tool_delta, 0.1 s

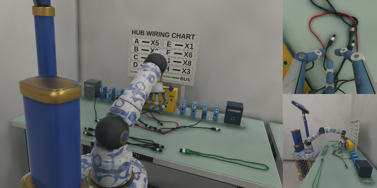R 116 471 1205, 9 97 -23, -92 -1 -38, 27, tips 0 -22 147, 19 11 146, -18 11 146. Base. Camera 545, 2 31 95, 100 -6 0

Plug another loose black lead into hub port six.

R498500510500500502501i500500500m500500500 B500500500
